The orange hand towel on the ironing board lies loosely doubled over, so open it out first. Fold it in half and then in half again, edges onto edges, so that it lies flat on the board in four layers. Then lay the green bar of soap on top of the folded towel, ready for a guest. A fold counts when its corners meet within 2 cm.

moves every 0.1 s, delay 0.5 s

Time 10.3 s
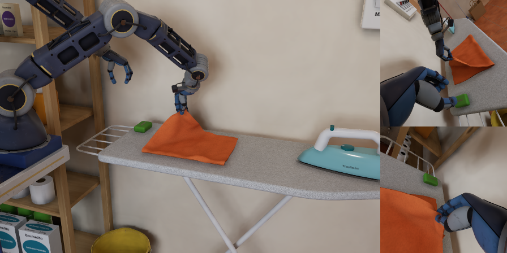C521 R494617587501600500457500591000t513537601i518549605m504547605r490542603e449525530 L438591597503600504400503494030t512482604i518440606m503440605r490439602e352500562

R503498490500512500500 L525530510502502499500
R501498494500507500500 L524530510503502499500
L524531509503502499500
R499499499 L524531509502502499500
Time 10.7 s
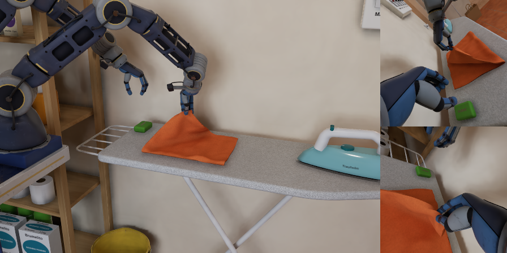C521 R498614578500600500482500598000t513538601i518549605m501547604r490542603e446520524 L451604603503600501400503500030t512482604i518440606m503440605r490439602e364513572

L522528509502502499500
L518523507502501499500
L512516504
L507509503501501499500
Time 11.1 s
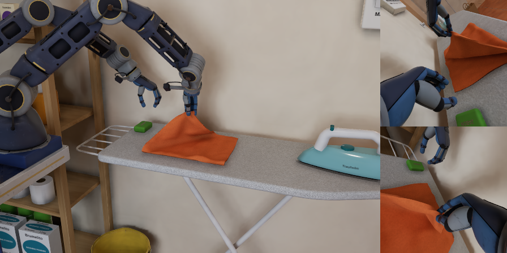C521 R500614574500600500500500600000t512538601i518549605m501547605r490541603e444517522 L463618608504600503400504504030t512482604i518440606m503440605r490439602e375528578

L503503501
hold
hold
hold
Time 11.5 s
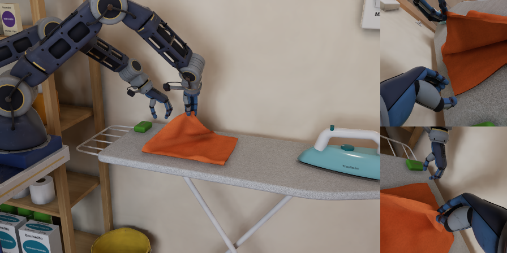C521 R500614574500600500500500600000t512538601i518549605m501547605r490541603e444517522 L473630612505600506400504507030t512482604i518440606m503440605r490439602e383544580

hold
hold
L499498500
hold
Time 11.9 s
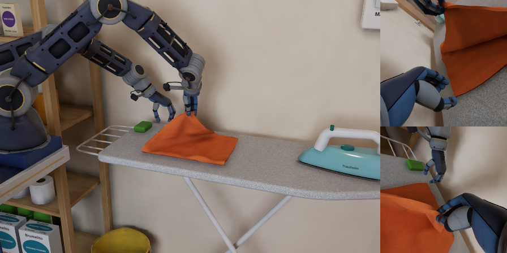C521 R500614574500600500500500600000t512538601i518549605m501547605r490541603e444517522 L475633613505600507400505508030t512482604i518440606m503440605r490439602e384549580

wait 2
L501504499
L503510497
L504517496
L505520496
L504517497
L501512499
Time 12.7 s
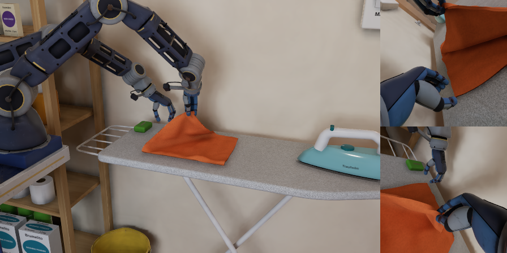C521 R500614574500600500500500600000t512538601i518549605m501547605r490541603e444517522 L475633613505600507400505508030t512482604i518440606m503440605r490439602e384548580

L499507500
L499503500
hold
hold
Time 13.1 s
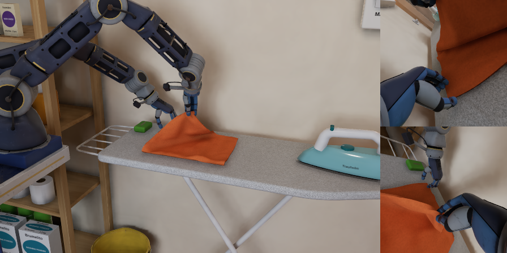C521 R500614574500600500500500600000t512538601i518549605m501547605r490541603e444517522 L477641612505600507400505508030t512482604i518440606m503440605r490439602e387555580

hold
L498500499
L498501499i500501499r500504500
Lt501492499i500505499m500502500r500506500
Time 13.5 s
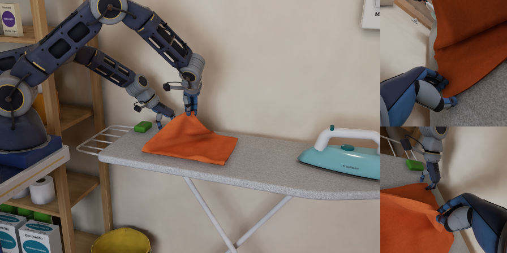C521 R500614574500600500500500600000t512538601i518549605m501547605r490541603e444517522 L478644612505600507400505508030t512482604i518440605m503440605r490439602e387558581

L496500500t500495500i500505500m500504500r500504500
L495500500i500504500
L495500500t500494499i500504500m500502500r500502500
L496500499t502477492i499514496m500506498r500503500
L496500499t505464482i499523492m500511496r500503500
L496500500t505467480i499523490m500512495r500503500e501499499
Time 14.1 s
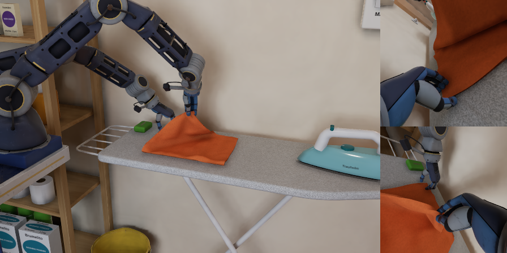C521 R500614574500600500500500600000t512538601i518549605m501547605r490541603e444517522 L478645612506600507400505508028t512481604i518440605m503440605r490442602e387558581

L496499500t504474483i500520491m500510496r500504500
L496500499m501509497
L496500499t503474483i496521491r500503500
L496499500t505474483i500522490m501509497r500503500
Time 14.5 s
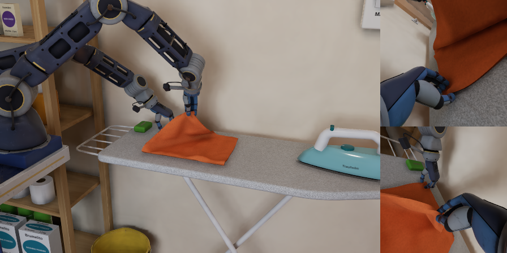C521 R500614574500600500500500600000t512538601i518549605m501547605r490541603e444517522 L476645612506600507400505508013t513470603i517445605m503444604r490445602e386557582

L496500500t505473483i501523490
Lt504473482i499524489m500511496r500502500
L497500500r500502500
Lt505472481i500525489r500502500
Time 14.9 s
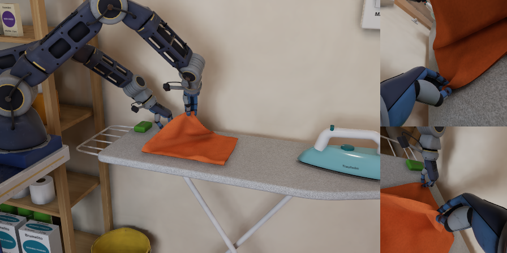C521 R500614574500600500500500600000t512538601i518549605m501547605r490541603e444517522 L475645612506600507400505508000t513461600i516448604m503450603r490450602e386556582

Lm502511495
Li500526488r500501500
L499499500t505471480m501512495r500501500
L498494498
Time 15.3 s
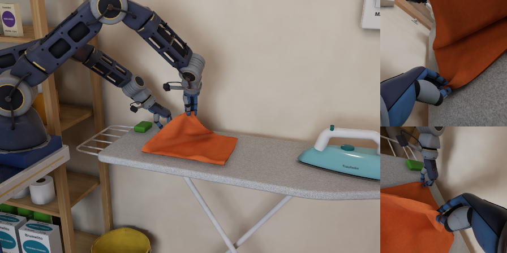C521 R500614574500600500500500600000t512538601i518549605m501547605r490541603e444517522 L474645612506600507400505508000t514461600i517448605m503450604r490452602e385555582

L497486495r500501500
L497477493t505470479i499526487r500501500
L497472492
L497477493
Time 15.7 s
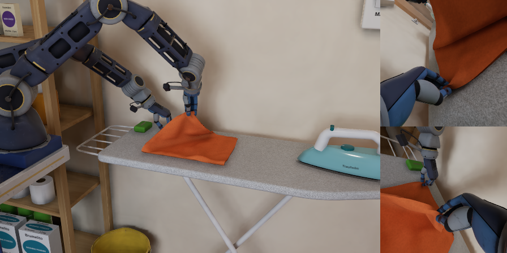C521 R500614574500600500500500600000t512538601i518549605m501547605r490541603e444517522 L474645612506600507400505508000t514461601i517448605m504451604r490454602e385555582

L497485496
L498492498
hold
hold
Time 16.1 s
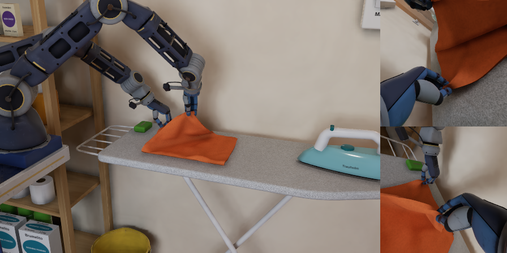C521 R500614574500600500500500600000t512538601i518549605m501547605r490541603e444517522 L473639611505600507400505508000t514461601i517449605m503452604r490456602e384550581

hold
R502497497501502500500 L498495498501496499500
R506494495502503500500 L498490496501493497500
R510491493502504499500 L497485494502490496500
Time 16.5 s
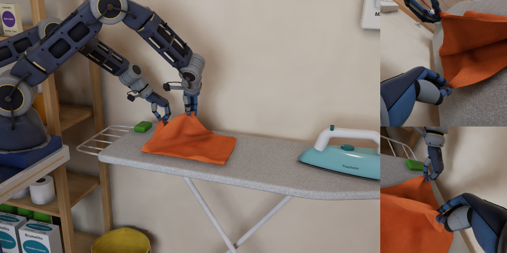C521 R500614574500600500500500600000t512538601i518549605m501547605r490541603e444517522 L473632609505600507400505508000t514461601i517448605m503452604r490456602e383544580

R512490492503504499500 L495482494503487495500i499527487
R513489491503505500500 L495480493503485494500t505470479
R513489490503505500500 L495480493503485494500m502512494r500501500
R515488490503505499500 L495479492503486495500t505469479
R516487489504505499500 L495478491503486495500
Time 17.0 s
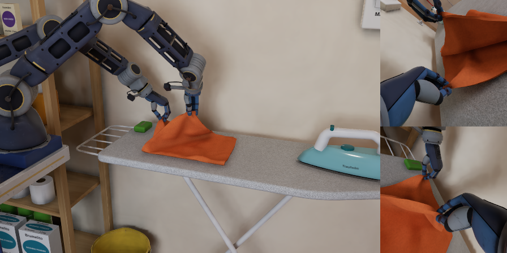C521 R501613573500600501502499600000t512538601i518549605m501547605r490541603e445517521 L472630608507599508400507503000t514461601i517448605m502452604r490456602e382541579

R518485486504506499500 L494475490502485494500e492481489
R520483484504507499500 L493472488501485493500e491480488
R524479482505508499500 L492468486500486493500e491477483
R527476478505508499500m504487494 L492464483499487494500t505469478m499513493e489475479
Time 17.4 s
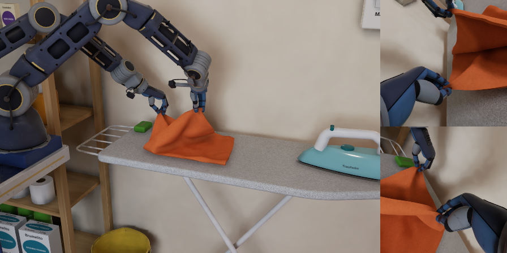C521 R507609570501600505508495600000t512538601i518549605m501547605r490541603e445517518 L471624606512598514402514484000t514461601i518449606m503452605r490456602e378531576

R528474476505508498500 L490462482498488494500r500501500e487474478
R528473475506508498500 L488462480496490495500
R528472474506508498500 L487463478495492496500i498527486
R527471474505509498500 L486464476494493498500
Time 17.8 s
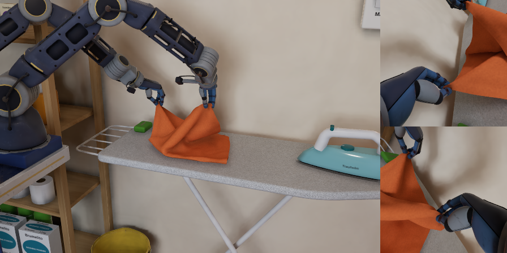C521 R516602564503599511518489598000t512538601i518549605m501547605r490541603e446517514 L469612602518596521411525461000t514461601i518449606m505451605r490457602e375522570

R525471473505509498500 L485465475492494499500
R524471472505509497500 L484466474490495500500
R524471472505509497500 L484466472489496501500
R524470472505509497500 L483467472489496502500
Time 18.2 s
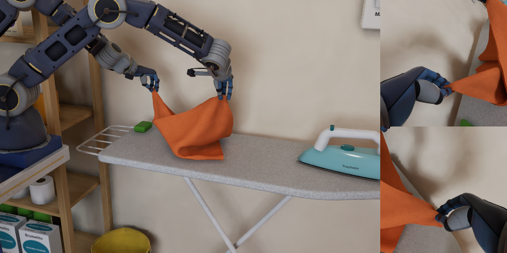C521 R529591554507598519530480593000t515538601i519549606m508547605r490541603e448518509 L465596594523595521423531445000t514461601i518449606m506451605r490457602e369510560

R523471473505509497500 L483469473489497502500
R520473474505508497500 L484471475490497501500
R514480481504506498500 L487478480492498501500
R509488488502504499500 L491486487495499501500
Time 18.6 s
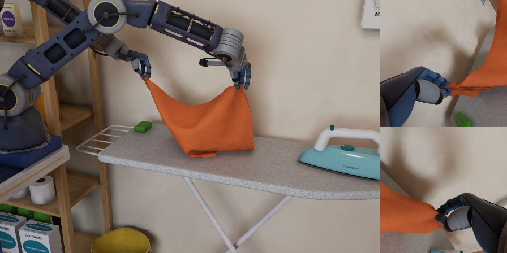C521 R541579543513596525541472587000t515538601i519549606m507547606r490541603e449521504 L459581583524596512429526434000t514461601i518449606m506451605r490458602e359500552

R504493494501502499500 L496493494497499501500
hold
L498499500
hold
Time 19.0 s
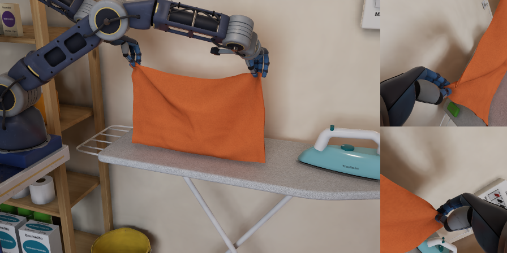C521 R552567531520593530550464578000t515538601i519549606m507548606r490541603e452525499 L453567571522598497432513428000t514461601i518449606m506451605r490458602e348493548

hold
hold
hold
hold
